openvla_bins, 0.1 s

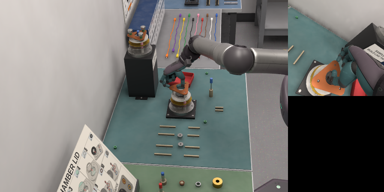R 130 -34 1803, 9 86 51, -97 -5 26, 17, tips 17 25 107, 17 68 108, 6 45 63, -10 43 56, -22 42 51. Base. Camera 1180, -8 -80 -60

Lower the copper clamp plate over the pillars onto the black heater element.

128 128 128 127 128 129 5 128 128 128 128 128 128 128 128 128 128 128 128 128 128 128 128 128 128
